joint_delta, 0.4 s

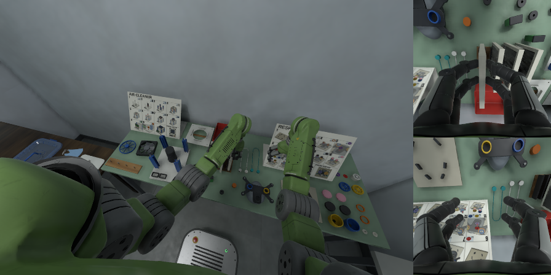R joints 6 14 40 56 125 141 29, 579 -247 209, 0 0 -100, 0 100 0, 78, tips 18 -47 146, 18 47 147, -18 47 147, -18 -47 147. L joints -23 15 42 48 132 131 66, 550 -1 187, 0 0 -100, -2 100 0, 6, tips 18 11 146, 18 -11 146, -18 -11 146, -18 12 146. Torso joints 841. Base. Head 16 52. Camera 108 19 881, 59 17 -79, 27 -96 0

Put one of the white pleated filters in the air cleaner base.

R500500500500500500500501i500500500m500500500r500500500 L504491669434363684359494t500478488i500531483m500531482r500470483 B500500500 E499500
